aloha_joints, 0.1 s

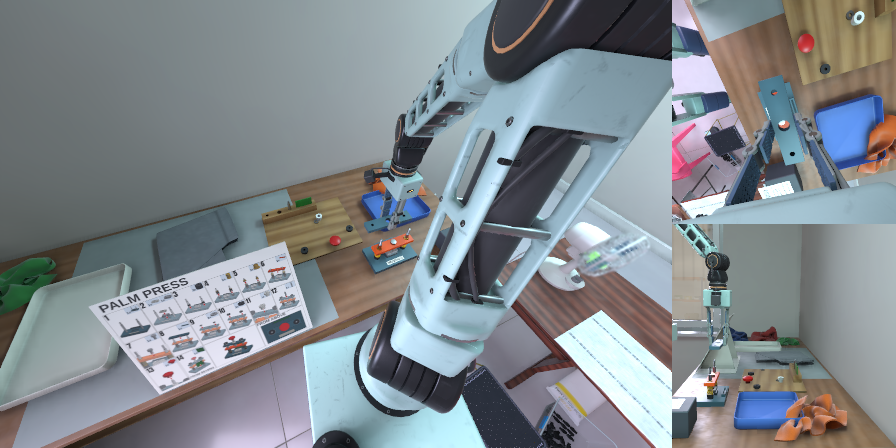R joints 37 15 19 121 -7 45 -112, 398 -135 213, 0 0 -100, 99 14 0, 36. Torso joints 406. Base. Camera -5 119 736, 62 -13 -78, -21 -98 0
[0.652, 0.267, 0.334, 2.115, -0.117, 0.780, -1.954, 0.26, 0.406, 0.000, 0.000, 0.000]

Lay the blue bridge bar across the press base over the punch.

[0.701, 0.285, 0.317, 2.115, -0.133, 0.761, -2.051, 0.00, 0.406, 0.000, 0.000, 0.000]
